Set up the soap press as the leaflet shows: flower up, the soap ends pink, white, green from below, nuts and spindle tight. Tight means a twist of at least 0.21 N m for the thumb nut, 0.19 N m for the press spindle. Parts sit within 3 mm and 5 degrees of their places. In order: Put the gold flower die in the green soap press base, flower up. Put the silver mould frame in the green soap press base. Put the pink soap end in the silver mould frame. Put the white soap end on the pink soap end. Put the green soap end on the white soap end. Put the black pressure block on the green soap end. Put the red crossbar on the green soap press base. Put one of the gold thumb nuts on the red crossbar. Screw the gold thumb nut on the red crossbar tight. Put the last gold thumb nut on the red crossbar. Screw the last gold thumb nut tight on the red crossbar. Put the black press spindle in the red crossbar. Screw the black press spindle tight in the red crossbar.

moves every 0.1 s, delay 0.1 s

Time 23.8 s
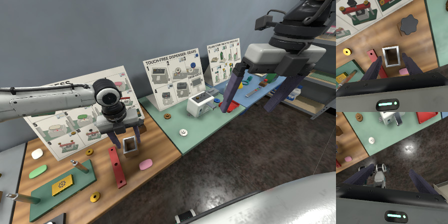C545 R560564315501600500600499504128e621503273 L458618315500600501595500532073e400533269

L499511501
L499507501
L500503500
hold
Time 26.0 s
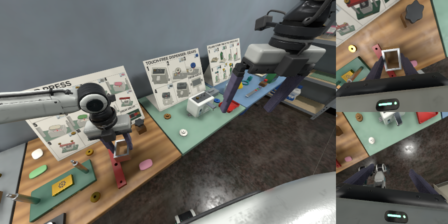C545 R560564315501600500600499504128e621504273 L451613303501600502599499516056e388530257

L474493455499525500500e471496462
L473494456499527501500e472497459
L471494458499528501500e474499455
L467494462499530500500e476502449
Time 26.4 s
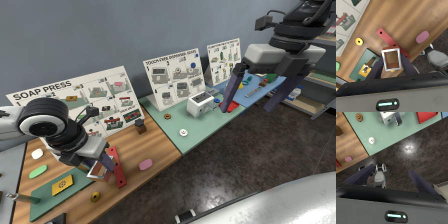C545 R560564315501600500600499504128e621504273 L440611283501600502597500477056e375529238

L463494466499531500500e480505446
L458495478499531501500
L454497492500529501500
L455500506499524501500
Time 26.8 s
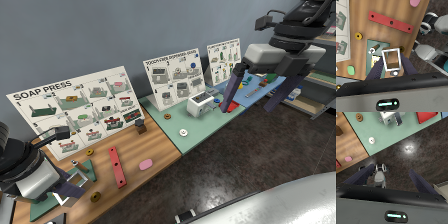C545 R560564316501600500600499504128e621504273 L422609270502600501577500436056e368532215

L460503515499517501500
L473508514500509501500
L486511509
L495508505
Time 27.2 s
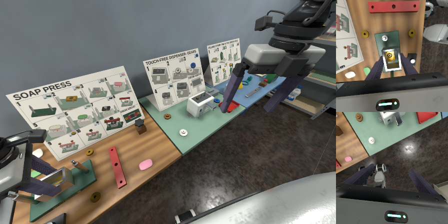C545 R560565315501600500600499504128e621504273 L408611274501600500561499421056e368534212

L498503502
L500501501500500500500
L500500500
hold
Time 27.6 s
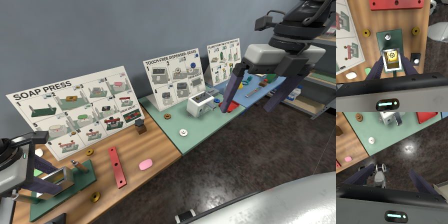C545 R560564315501600500600499504128e621504273 L407613275501600500561500421056e368535213

hold
hold
L501500500501500499500
L501502500
L500504500501500499500
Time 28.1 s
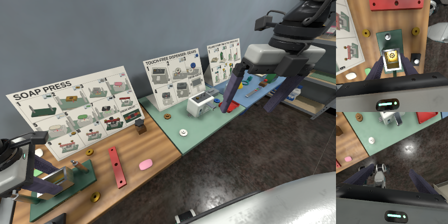C545 R560564315501600500600499504128e621504273 L407614275502600501561500421056e367535212

L500504500
L500504500
L500505500
L500505500
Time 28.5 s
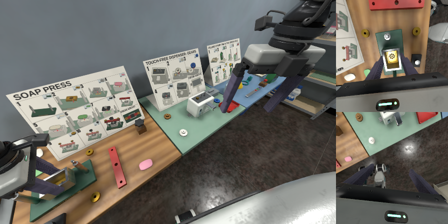C545 R560564315501600500600499504128e621504273 L407616275502600502561500421056e367536212

L500504499
L500504499
L500504500
L500503500
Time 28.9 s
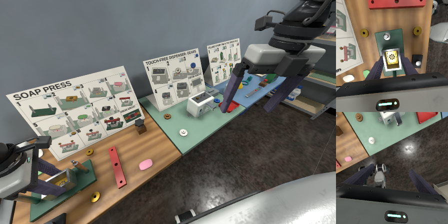C545 R560565316501600500600499504128e621504273 L407617275502600502561500421056e367536212

hold
hold
L500503500500500499516
L500502500
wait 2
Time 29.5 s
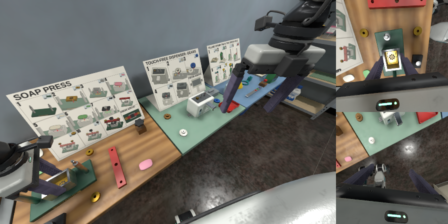C545 R560565315501600500600499504128e621504273 L407618275502600501561500421067e367536213

hold
hold
L500490499
L500482499
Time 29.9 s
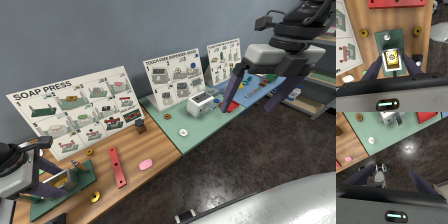C545 R560564315501600500600499504128e621504273 L407616275502600501561500421072e367536212

L504478497
L509479495e501490499
L521486491500501500500e501490503
L533494487500502500480e502495511
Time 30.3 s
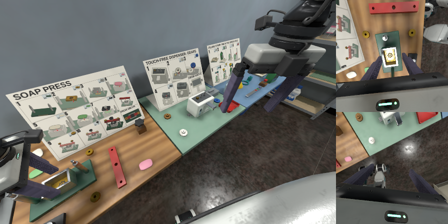C545 R560564315501600500600499504128e621503273 L412608273502600502561500420072e368532211

L542499487499503500500
L547501492499503500500
L549503502500504500500
L549506512500505500500e518491556
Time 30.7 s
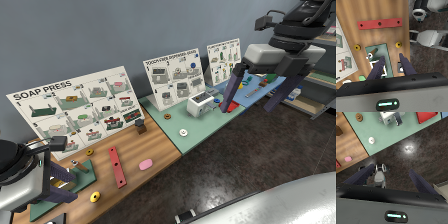C545 R560564315501600500600499504128e621503273 L432608270501600501557500418052e370530226

L547506519500505500500e526491559
L545504523499505499500e529495554
L544503526500505499500e532498549
L543504527500505499500e535500545
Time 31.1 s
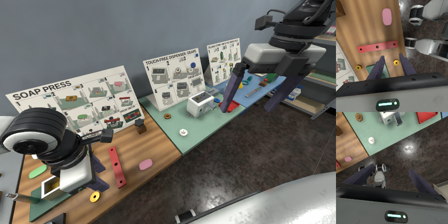C545 R560564315501600500600499504128e621503273 L452610280501600500550500413052e383527252

L543506526500504500500e537501541
L542507526501504500500
L540507525501504499500
L536509522
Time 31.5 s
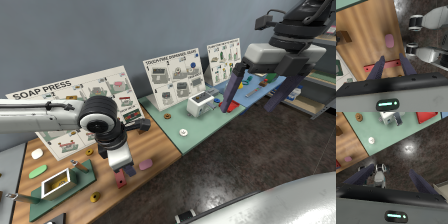C545 R560564315501600500600499504128e621503273 L470613291501600500544499410052e400529268

L524512515501501500500
L511513507501501500500
L503508503
hold
